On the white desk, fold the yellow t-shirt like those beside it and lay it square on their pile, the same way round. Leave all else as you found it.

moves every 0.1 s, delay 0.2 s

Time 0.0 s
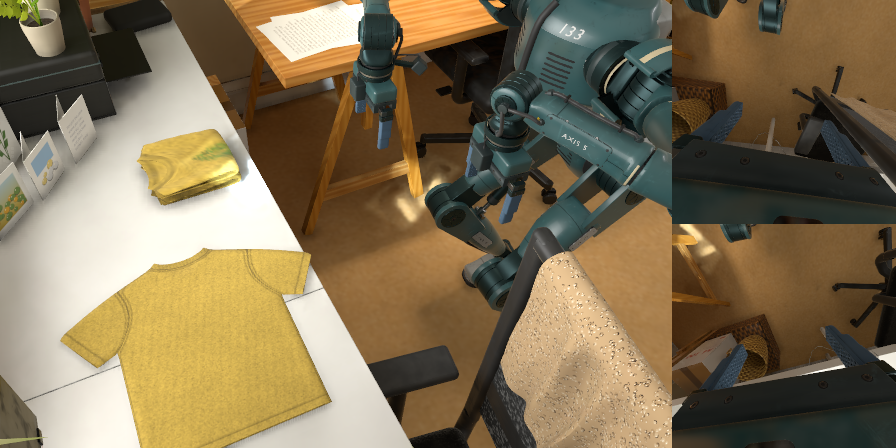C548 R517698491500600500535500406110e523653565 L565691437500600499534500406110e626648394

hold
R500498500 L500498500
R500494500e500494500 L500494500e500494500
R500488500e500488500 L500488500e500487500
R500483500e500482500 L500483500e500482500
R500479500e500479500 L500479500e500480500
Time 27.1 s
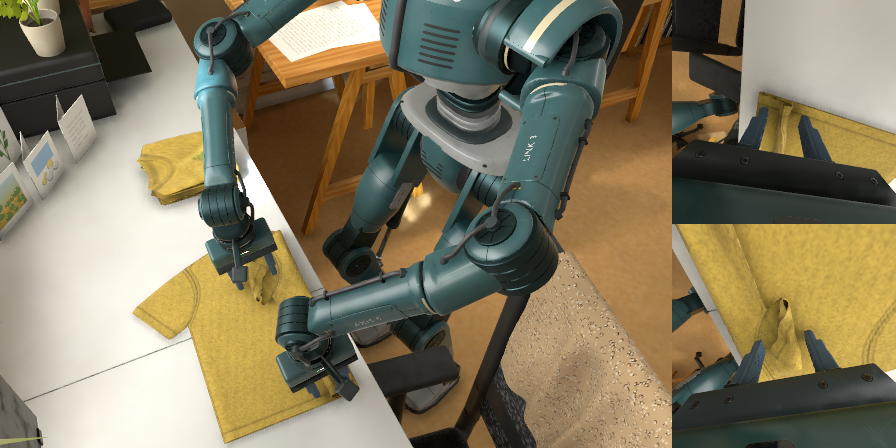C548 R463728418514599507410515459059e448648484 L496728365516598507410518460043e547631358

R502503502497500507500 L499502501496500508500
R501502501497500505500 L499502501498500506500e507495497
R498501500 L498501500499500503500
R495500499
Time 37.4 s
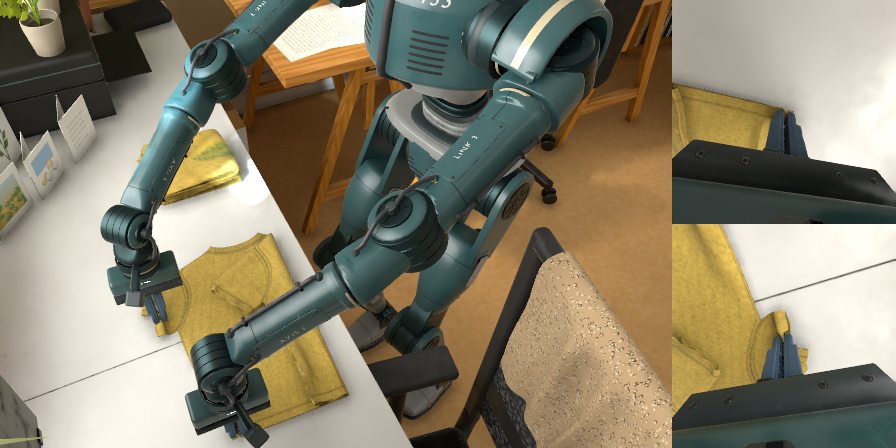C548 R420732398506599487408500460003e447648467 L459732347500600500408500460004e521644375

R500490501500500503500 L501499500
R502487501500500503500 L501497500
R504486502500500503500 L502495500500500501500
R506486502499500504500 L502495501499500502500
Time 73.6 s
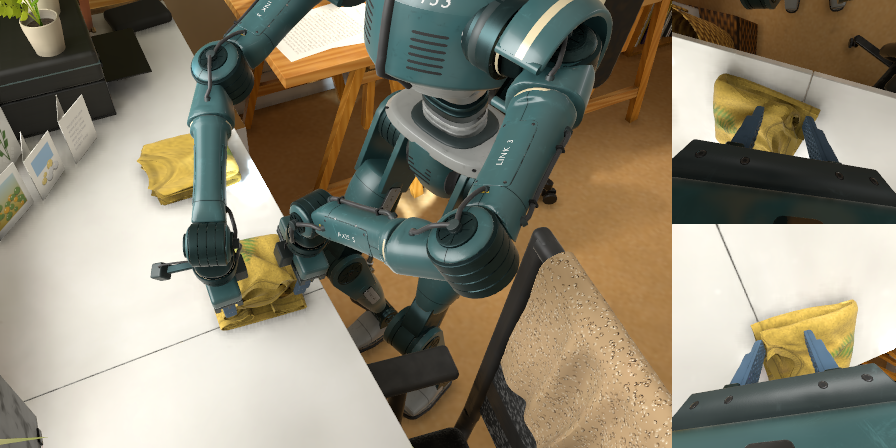C548 R450721403495597525462476589055e451644461 L478721416479596517539524411055e537633359

hold
R501501498497500499500 L500501497497500498500
R502502496494500498500 L501501494495500497500
R502502495493500497500 L501502493493500497500
R503502494493500497500 L502502492493500497500
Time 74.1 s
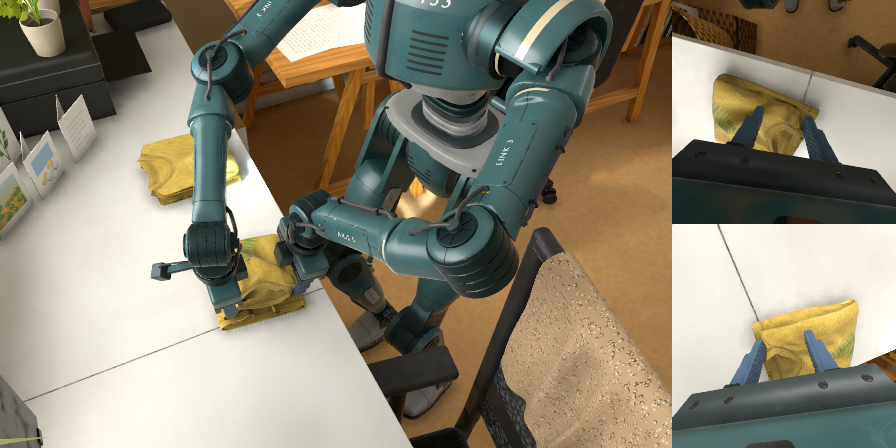C548 R451721402496597523462477589055e451645461 L478722415480597516539523411055e536633359

R504503493492500496500 L502502492492500497500
R503503493492500496500 L502503491492500497500e489494505
R504503493492500496500 L502503491491500496500
R504503492491500496500 L503503490491500495500
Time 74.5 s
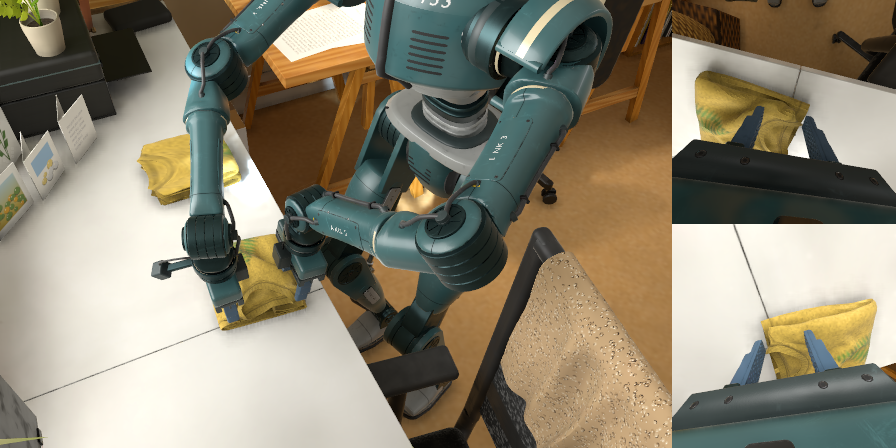C548 R452722400500599512461489591055e448646465 L479722412484599505540511409055e533632361

R505503491490500496500 L503502490491500496500
R504502491491500497500 L504503489491500496500
R504503491495500498500 L504504490
R504504491 L504504491
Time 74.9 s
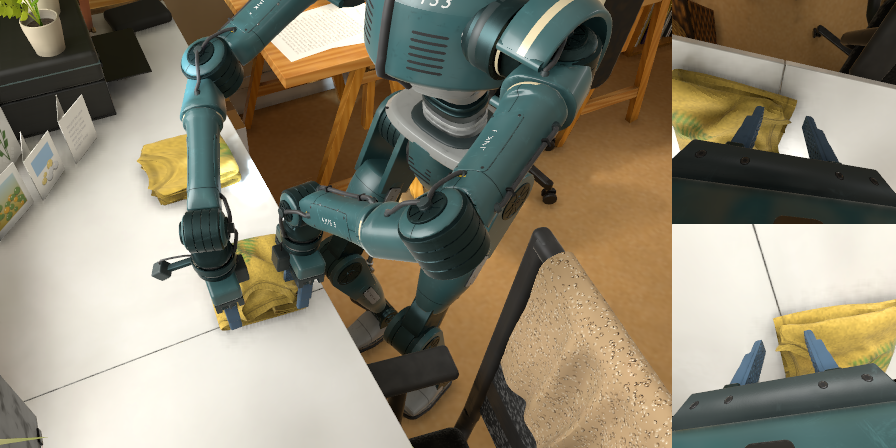C548 R454724396506600499461504592055e445648469 L480724407490599492540497409055e528630363

R505504490 L504504491
R505503490 L504505491
R504503491 L504504491
R504503491 L504503490
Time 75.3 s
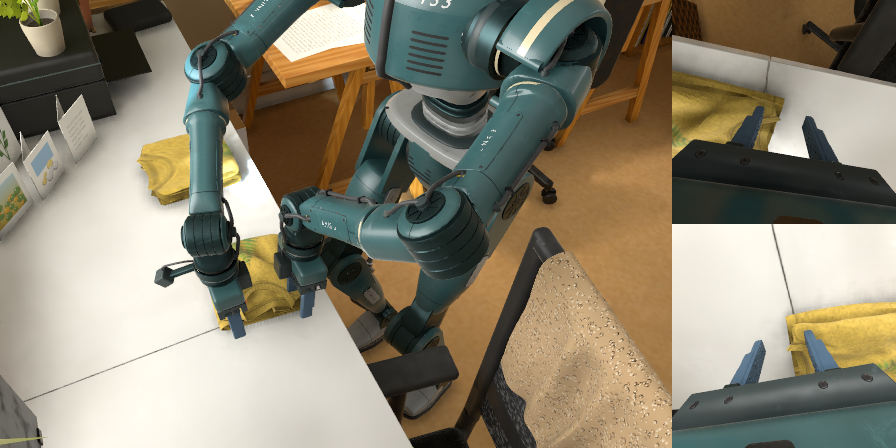C548 R456725392508600494461508592055e448649467 L482725403492599488540492409055e529630363

R504502491 L505502490
R504501491 L505502490
R504500492 L504501491
R503500493 L503500492
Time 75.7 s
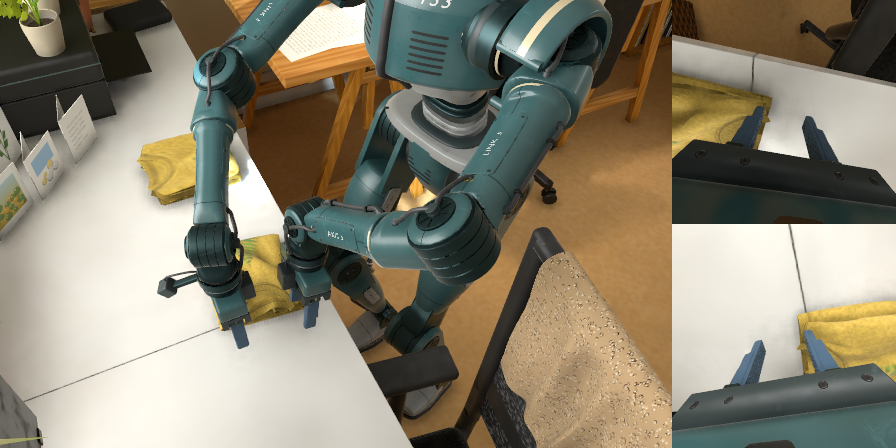C548 R457726388508600494461508592055e452649463 L483727399492599488540492409055e532630361

R501499495 L502498496
R500497498 L501497498
R499494499 L501494499
R498492499 L501492500e499492499
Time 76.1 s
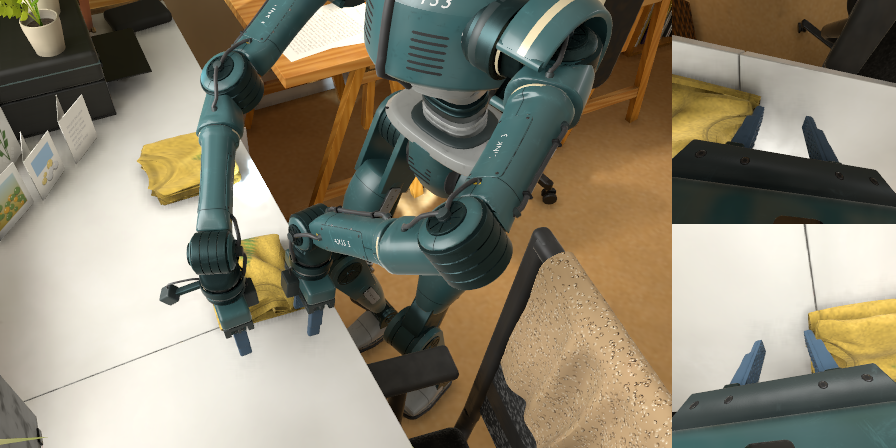C548 R458726385508600494461508592055e455649460 L485727396492599488540492409055e534630359

R499490499 L501489500
R499489499 L501488501
R498488499 L501488500
R498487499 L501487500
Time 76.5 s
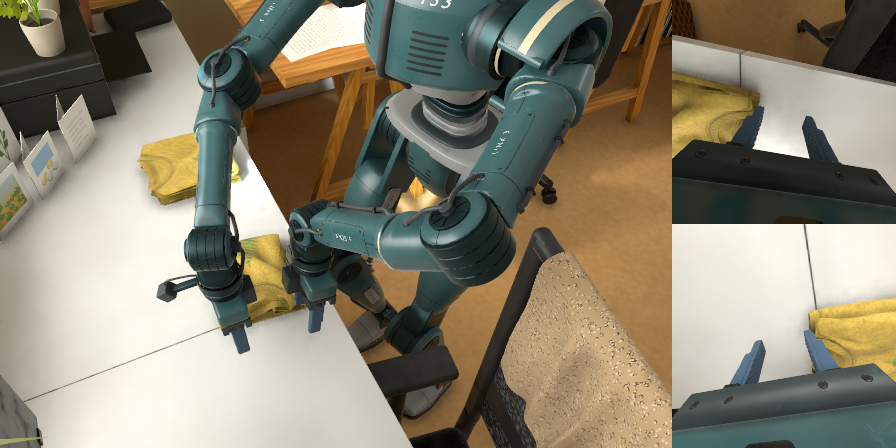C548 R458723385508600494461508592055e454647460 L485723396492599488540492409055e535627359

R498488499 L500487500
R498489499 L500489500
R499493500 L500493500
hold
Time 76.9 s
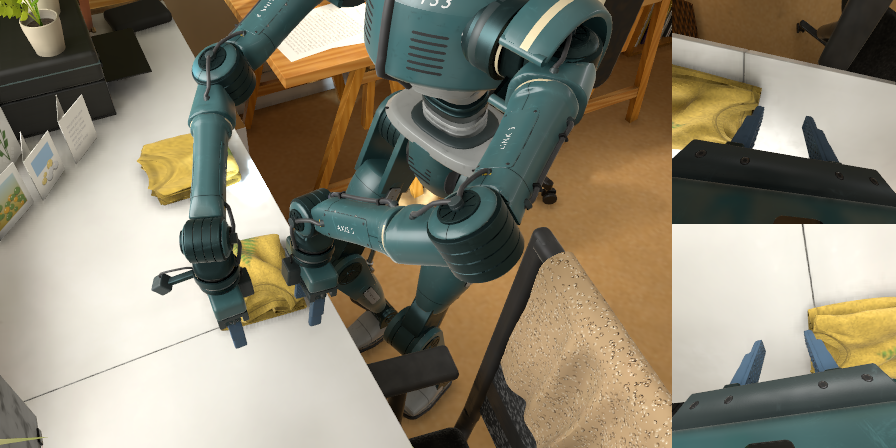C548 R457718384508600494461508592055e452645461 L486718396492599487540492409055e536624357

hold
hold
R499501503 L499501503
R498501507501500500500 L496501507501500501500
R496502511502501501500 L494502510502501501500
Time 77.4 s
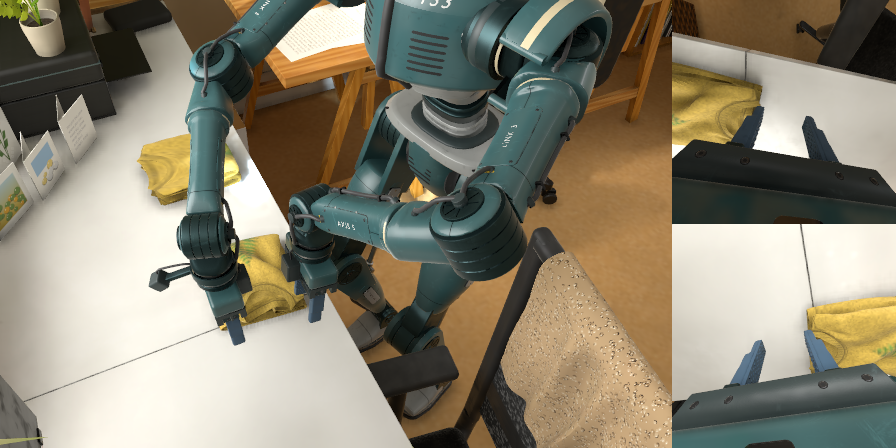C548 R457716384508600494461508592055e451644461 L486716396492599488540492409055e536623357

R495503514503501501497 L493503513503501501497
R494504516504500501500 L491504515504501501500
R493504517504501502500 L491504516504501502500
R494505517505501502500 L491505516504502502500e493505505
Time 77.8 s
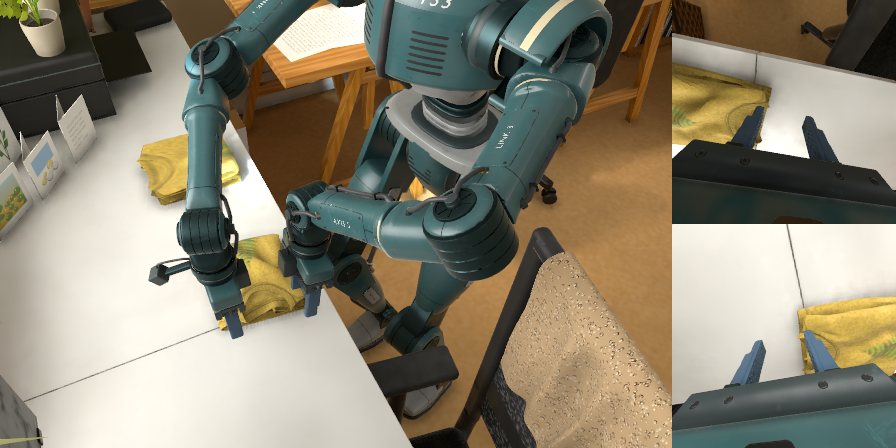C548 R456717389507600497461506592052e448644464 L483717400491599490539495408054e534624359

R494506517505501502500 L491506515505502502500e493504505
R495507514505501502500 L493508513505502503500
R496508511505501502497 L495508510505502503500
R498509507 L497508506
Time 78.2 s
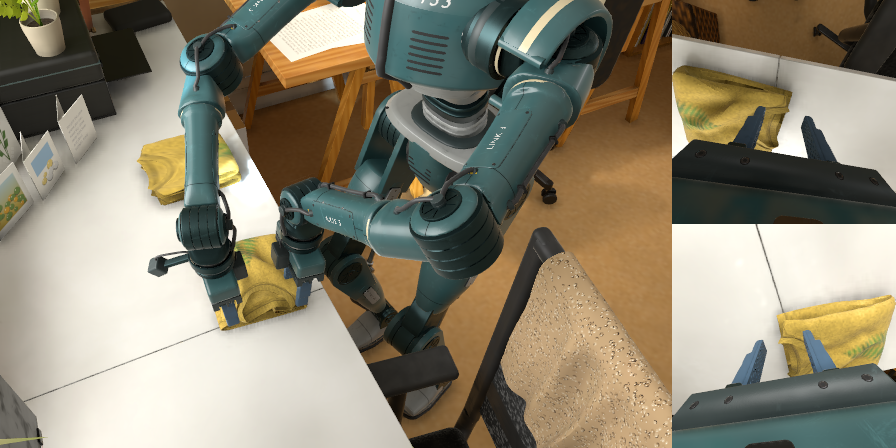C548 R453719396504600504462498593052e446645467 L479719407488599497537502407052e531627361

R499510504 L498509504
R499511503 L499511503
R499511502 L500511502
R500511501 L500511502
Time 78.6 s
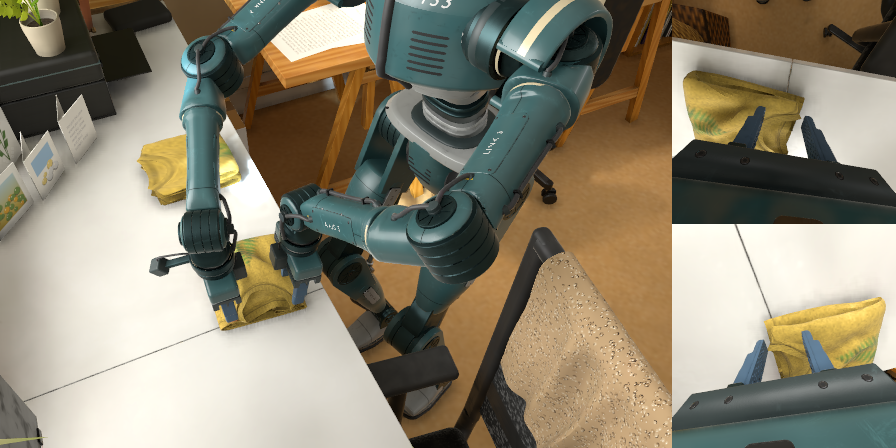C548 R452723400502600508463494593049e446647467 L478723410486599502535507407052e530631362

R500511501 L499511501
R500510501 L500510500
R500509501 L500509500500500500497
R500507500 L500507501
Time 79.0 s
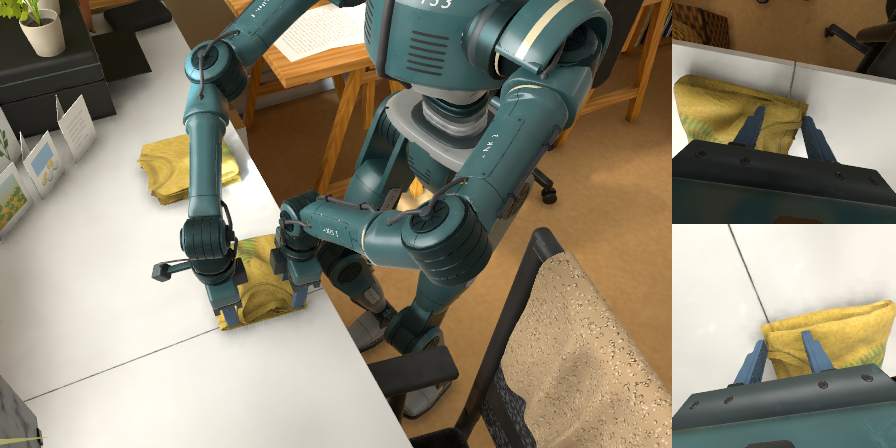C548 R451728400503600508463494593049e447648467 L478728411486599502535507407052e530634363

R500505500 L500505500
R500503500 L500503500
hold
L501502500
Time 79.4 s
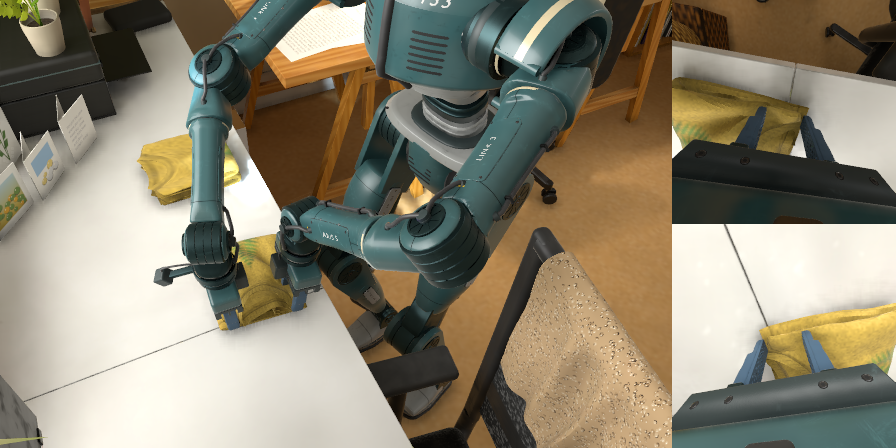C548 R451731400503600508463494593049e449650467 L477730411486599502535507407049e530636364

R500502500501500500500
hold
hold
R500502500502500501500 L500502500502500500500
R500502500503500501492 L500503500504500501493
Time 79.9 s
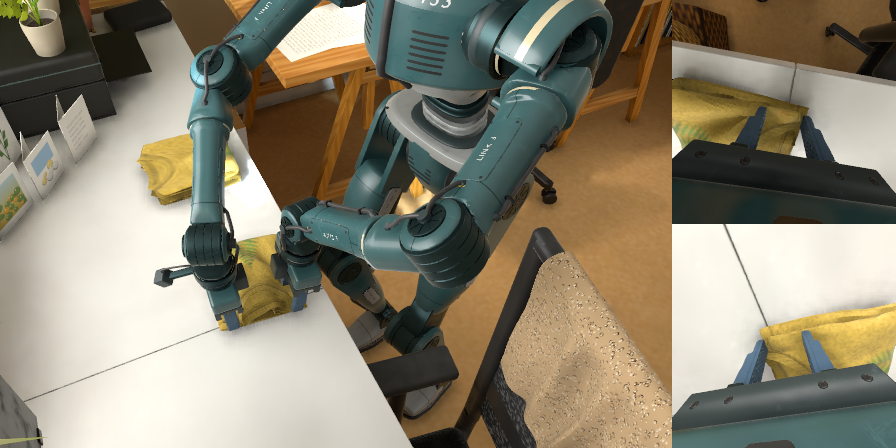C548 R451731400502600509463493593049e449650466 L478731411485599502535507407049e530636364

R500502500502500501500
hold
hold
R499502501501500500495 L501502500501500500494
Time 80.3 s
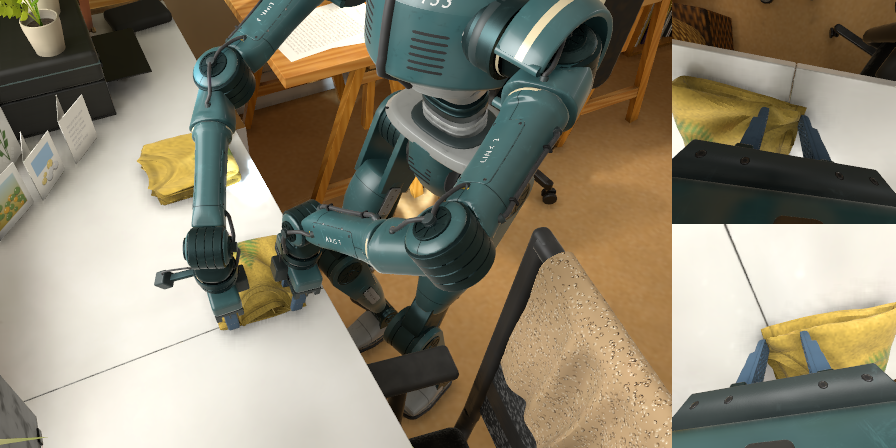C548 R452731400501599511463490593042e451650464 L477731411484599505535510407042e531636363

hold
hold
hold
R499502501500500500493 L501503500500500499493
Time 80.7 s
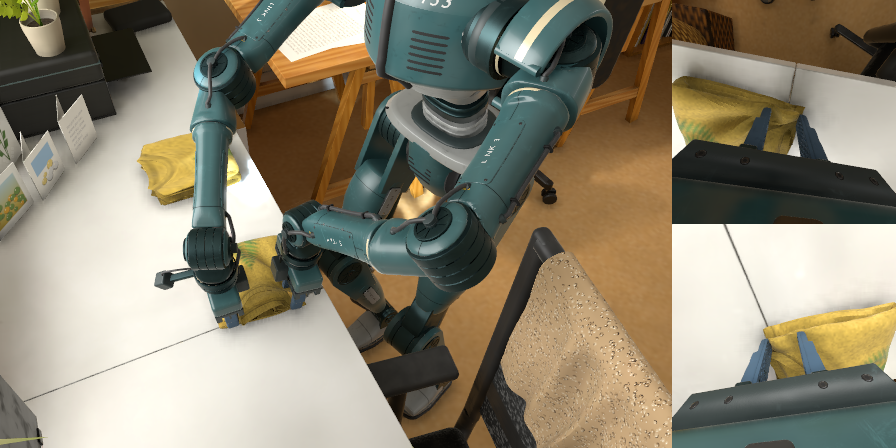C548 R451731400501599512463489592037e451650464 L477731411484599505535511407036e532636363

hold
hold
hold
R500502501500500500494 L500502500500500500494
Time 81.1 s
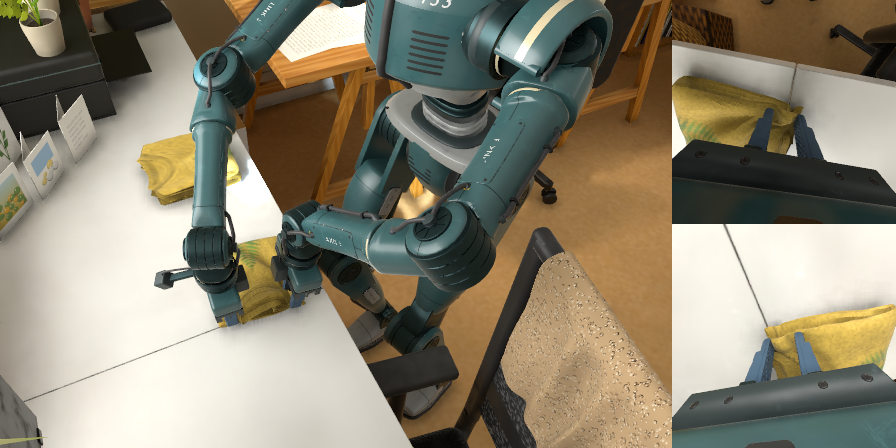C548 R451731400501599512463490592030e451650464 L477731411485599505535510407030e531636363

hold
hold
R499502500501500500493 L501503499500500500493
hold
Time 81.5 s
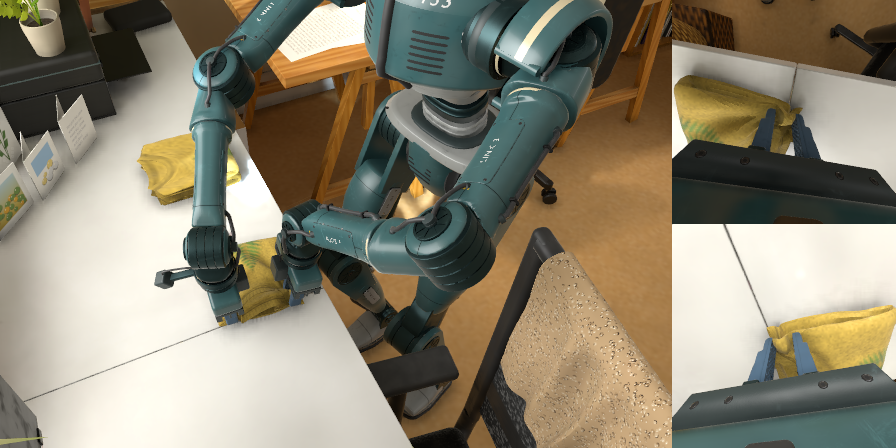C548 R451731400501599511463490592025e451650465 L477730411484599505535511407025e531636363

hold
hold
R500503500500500500492 L501503499500500499492
hold
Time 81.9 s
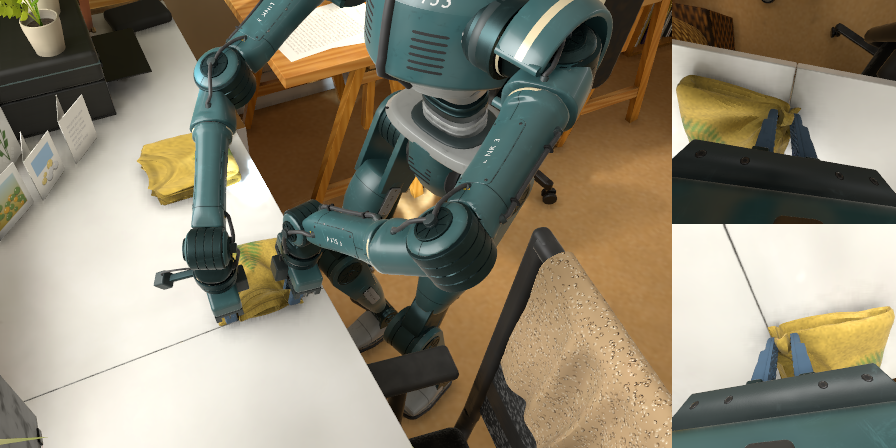C548 R451731400501599512463489592020e451649464 L477730411484599505535511407019e532636363

R500503500500500500493 L501504499
hold
R500504501500500500504
hold
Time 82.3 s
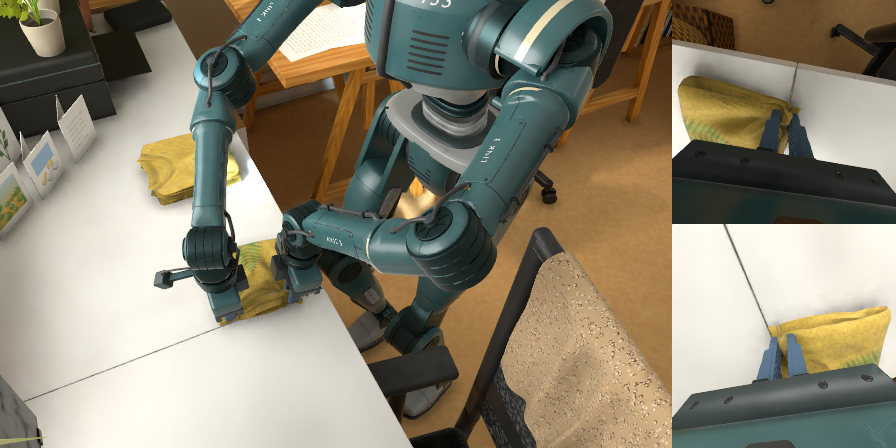C548 R451730400501599512463489592011e451649464 L477730411484599505535511407013e532636363

R500504500500500500497
R500503500
R500500500 L500500500500500500500
hold
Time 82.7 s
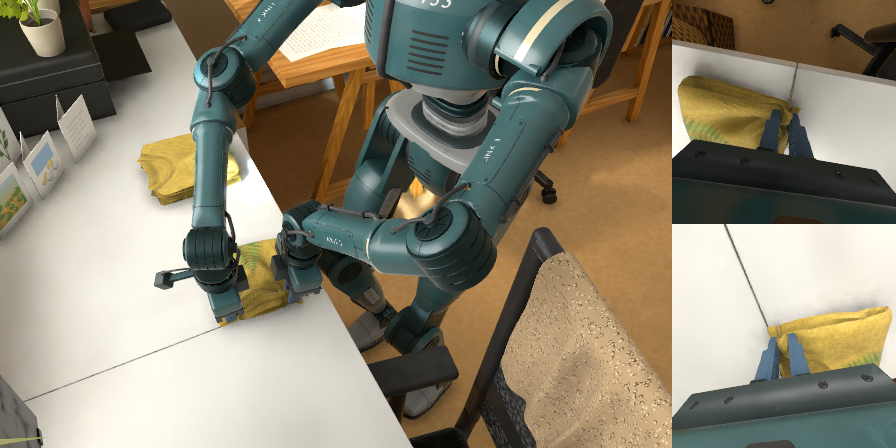C548 R451730400501599512463489592014e451649464 L477730411484599505535511407013e532636363

hold
L500502500
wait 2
R500503500500500500493 L500502499500500500494
R500503500500500500493 L500503499500500500494
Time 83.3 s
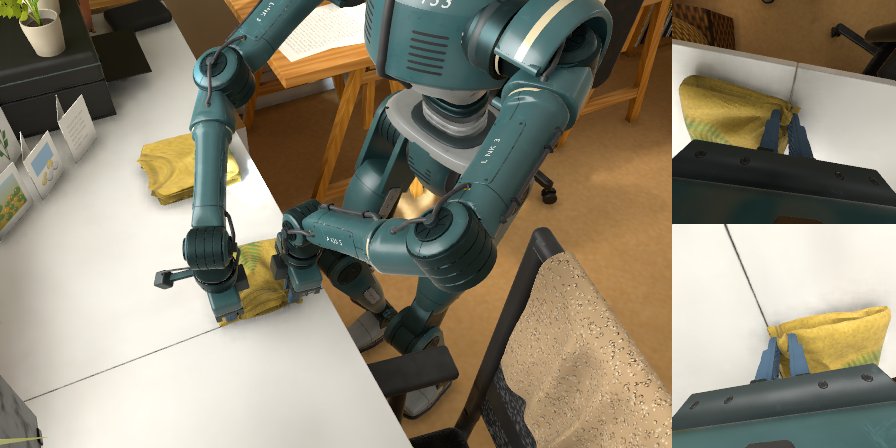C548 R451730400501599512463489592014e451649464 L477730411484599506535511407013e532636363

R500503500500500500493 L500503500500500499495
R499503500500500500495 L500503500500500499495
R499503500500500500495
hold
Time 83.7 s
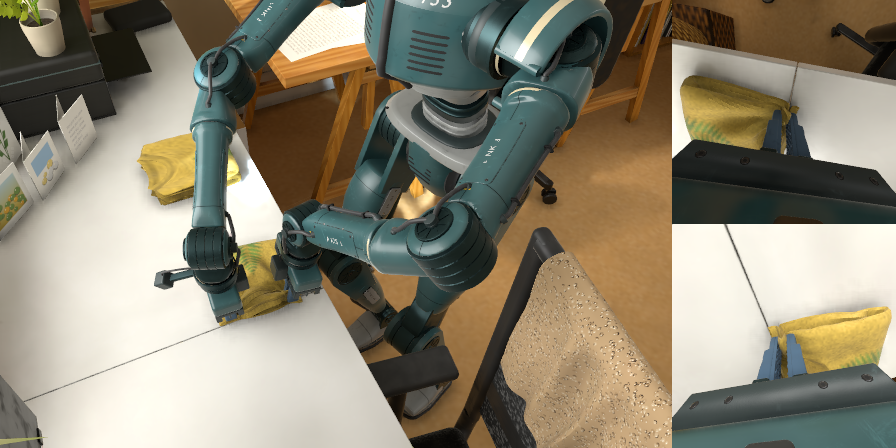C548 R451730400501599512463489592010e451649464 L477730411484599506535511407008e532636363

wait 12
R499500501 L500500500
R499497501 L500497501
R499493502499500500500 L500493502499500500500
R499490502 L499490502
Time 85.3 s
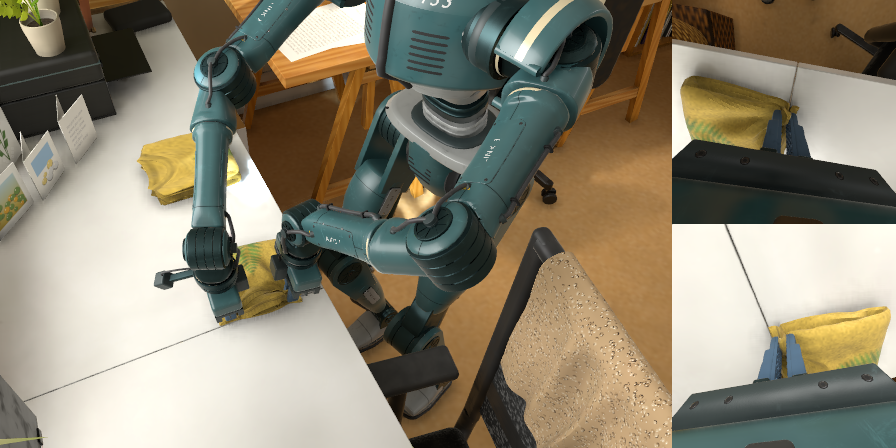C548 R451730400501599512463489592009e451649464 L477730411484599506535511407008e531636363

R498488503499500499500 L499488503
R499487503499500499500 L499486503499500499500
R499486503 L499486502
R499486502499500500500 L499486503
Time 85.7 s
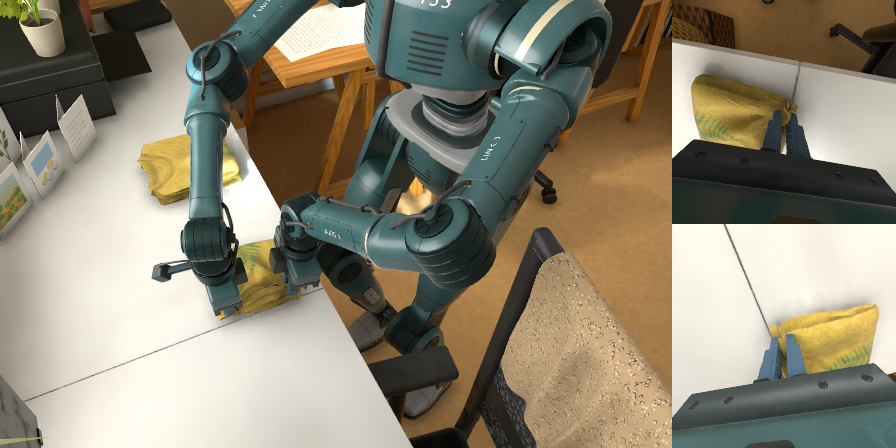C548 R451726401502599511463490592009e447648467 L477726412484599505535510407008e531634362

R499487502 L499487502499500500500
R499489502499500499500 L499489503
R499491502 L499491503
R499493501 L499494501499500499500e496493501
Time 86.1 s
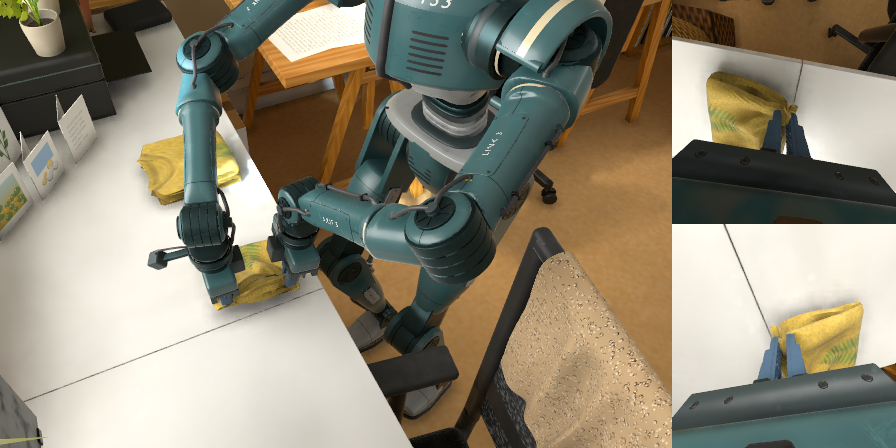C548 R451720402502600510463492592009e444645469 L476720413485599503535508407008e530631362

L500497500
L500499500500500500500
hold
hold
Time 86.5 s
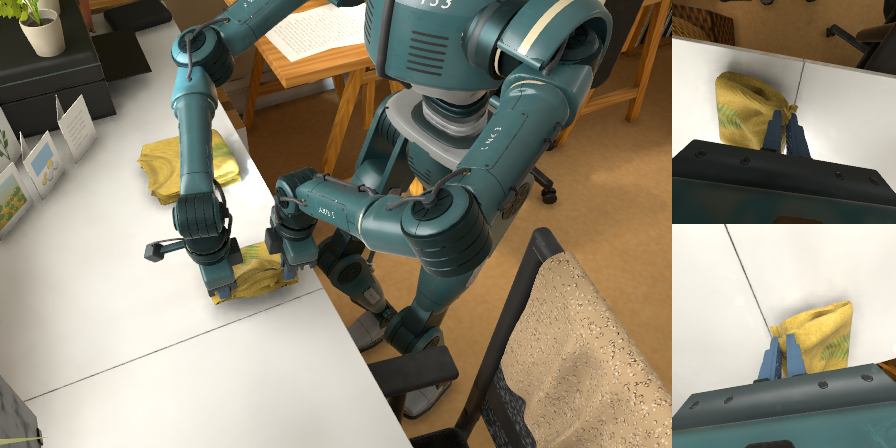C548 R450717403503600509463493592009e442644471 L476717414485599502535507407008e529628362

hold
R500496501 L499496502
R499492503499500500500 L499492504
R498489504 L498489506499500500500
R498487504 L497487507
